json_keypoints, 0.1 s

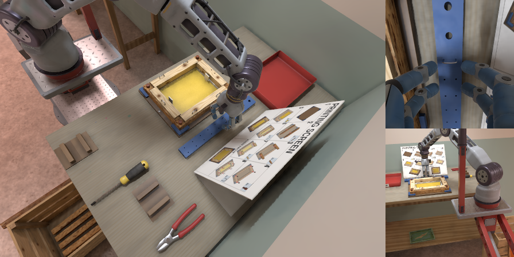R 889 348 873, 0 0 -100, 100 0 0, 33, tips 18 -24 147, 18 24 146, -18 25 146, -18 -24 146. Base. Camera 1036 -15 1505, -27 35 -90, 65 75 10
{"arm": {"points": [889.3, 348.4, 993.3, 862.4, 348.4, 873.4, 915.0, 348.2, 873.2], "thumb": [18.4, -24.5, 146.6], "index": [18.4, 24.1, 146.3], "middle": [-18.4, 24.8, 146.3], "ring": [-18.4, -24.4, 146.3]}, "base": [0.0, 0.0, 0.000]}

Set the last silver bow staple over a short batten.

{"arm": {"points": [889.5, 348.2, 978.5, 862.9, 348.2, 858.6, 915.4, 348.2, 858.4], "thumb": [18.4, -24.1, 146.6], "index": [18.4, 24.4, 146.4], "middle": [-18.4, 24.9, 146.2], "ring": [-18.4, -24.7, 146.4]}, "base": [-0.1, 0.0, 0.000]}
